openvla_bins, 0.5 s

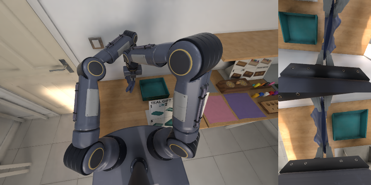R -42 -98 678, -2 40 91, 99 -11 7, 8. L -53 -198 741, 0 55 84, -99 12 -8, 7. Base. Head -8 58. Camera 808, 0 -53 -85

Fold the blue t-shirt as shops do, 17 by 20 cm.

129 128 128 128 128 128 10 129 128 128 128 128 128 11 128 23 129 128 128
